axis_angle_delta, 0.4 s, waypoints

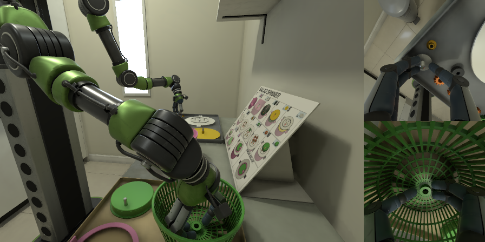R 689 -307 8, 0 -1 -100, -70 -71 0, 25, tips 0 -22 129, 12 21 131, -12 21 131. L 404 557 30, -6 6 -100, 71 -70 -8, 16, tips 0 17 145, 12 -16 147, -12 -16 147. Base. Camera 727 -580 336, -24 93 -29, 97 25 -1

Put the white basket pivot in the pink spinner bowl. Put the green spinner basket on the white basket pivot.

right position: 0.0 0.0 -0.1; rotation: 0.08 -0.12 0.99 0.8; gripper: 1.6; thumb: 0.0 0.4 0.0; index: 0.0 -0.5 0.0; middle: 0.0 -0.5 0.0
left position: 0.0 0.0 -0.1; rotation: -0.44 0.90 -0.04 0.1; gripper: 0.6; thumb: 0.0 -0.5 0.0; index: 0.0 0.5 0.0; middle: 0.0 0.5 0.0
base: 0.0 0.0 0.0
